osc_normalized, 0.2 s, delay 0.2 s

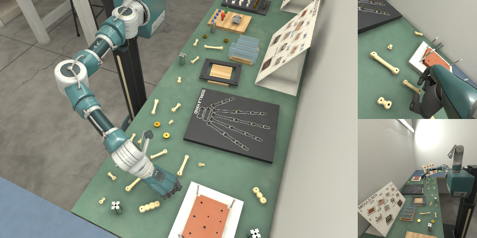R 448 -631 26, 0 0 -100, 100 6 0, 10, tips 17 29 106, 18 65 108, 6 44 74, -10 40 66, -21 39 59. Base. Camera 632 -919 877, -25 54 -80, 91 40 -1

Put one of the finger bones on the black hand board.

[0.019, 0.010, -0.021, 0.000, 0.000, 0.000, 0.79, 0.000, 0.000, 0.000, 0.000, 0.000, 0.000, 0.000, 0.000, 0.000, 0.000, 0.000, 0.000, 0.000, 0.000, 0.000, 0.000, 0.000, 0.000]
